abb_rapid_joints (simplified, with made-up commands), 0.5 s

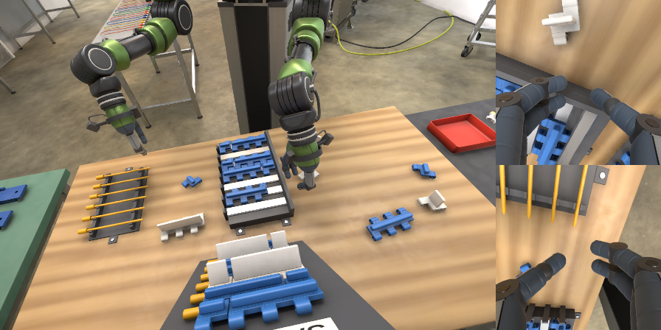R joints 0 -6 105 26 -75 131, 457 -182 123, -6 -7 -100, -68 -73 9, 27, tips 0 -22 145, 12 21 146, -12 21 146. L joints 5 -12 103 -24 -65 -133, 414 278 76, -6 -8 -99, 69 72 -10, 26, tips 0 22 145, 12 -21 147, -12 -21 147. Torso joints 793. Base. Camera 778 328 576, -57 -29 -77, -35 93 -10
T_ROB_R: MoveAbsJ [-0.2,-6.2,104.7,25.7,-74.5,131.3], v10, fine, tool0;
T_ROB_R: g_MoveTo 26.7;
T_ROB_R: Set_thumb [0.0,-22.4,145.1];
T_ROB_R: Set_index [11.5,21.4,146.4];
T_ROB_R: Set_middle [-11.5,21.4,146.4];
T_ROB_L: MoveAbsJ [4.7,-12.4,102.9,-23.8,-65.1,-133.0], v10, fine, tool0;
T_ROB_L: g_MoveTo 25.7;
T_ROB_L: Set_thumb [0.0,22.0,145.3];
T_ROB_L: Set_index [11.5,-20.7,146.8];
T_ROB_L: Set_middle [-11.5,-20.8,146.7];
Set_torso [793.2];
Set_base [0.0,0.0,0.0];

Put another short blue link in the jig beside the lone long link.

T_ROB_R: MoveAbsJ [-0.3,-6.2,104.6,25.7,-74.5,131.3], v10, fine, tool0;
T_ROB_R: g_MoveTo 26.5;
T_ROB_R: Set_thumb [0.0,-22.4,145.0];
T_ROB_R: Set_index [11.5,20.8,145.8];
T_ROB_R: Set_middle [-11.5,20.8,145.8];
T_ROB_L: MoveAbsJ [30.7,-15.0,103.9,-21.5,-60.8,-140.0], v300, fine, tool0;
T_ROB_L: Set_thumb [0.0,21.3,144.9];
T_ROB_L: Set_index [11.5,-20.9,146.9];
T_ROB_L: Set_middle [-11.5,-20.9,146.6];
Set_base [0.1,0.2,0.0];
